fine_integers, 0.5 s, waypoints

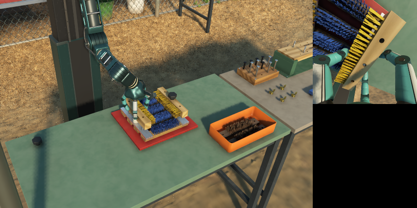R 454 23 104, 0 2 -100, -7 -100 -2, 74, tips 0 -52 152, 36 21 152, -36 21 152. Base. Camera 1438 -613 1044, -63 48 -61, 58 81 4
45366,2278,10386,-31189,1061,-39,7363,0,-5195,15240,3619,2089,15204,-3603,2080,15212,0,0,0

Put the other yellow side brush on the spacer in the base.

45398,2377,8854,-31256,1069,-34,7486,0,-5340,15233,3714,2136,15188,-3741,2123,15195,-34,0,-11
